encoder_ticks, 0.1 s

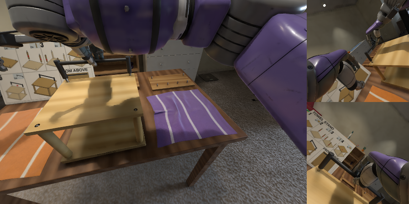R joints 147 7 -88 93 -135 88 -99, 626 100 228, 45 -5 -89, 89 9 44, 7, tips 15 34 124, 21 56 126, 4 56 125, -12 55 121. L joints 140 83 -78 98 121 -55 -27, 557 331 231, 33 -27 -90, -70 58 -43, 41, tips 15 -19 124, 21 -75 126, 4 -75 125, -12 -75 122. Torso joints 216. Base. Head -12 40. Camera 225 -18 355, 75 -16 -64, -21 -98 0
3726,2124,1041,3104,515,3045,917,7,15,34,124,21,56,126,4,56,125,-12,55,121,3636,2998,1162,3163,3423,1418,1736,41,15,-19,124,21,-75,126,4,-75,125,-12,-75,122,216,0,0,2048,1913,2503

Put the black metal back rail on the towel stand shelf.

3724,2124,1040,3108,514,3046,921,0,16,52,118,20,45,122,5,50,122,-12,54,121,3636,2998,1162,3163,3423,1418,1736,41,15,-19,124,21,-75,126,4,-76,125,-12,-75,122,216,0,0,2048,1913,2503
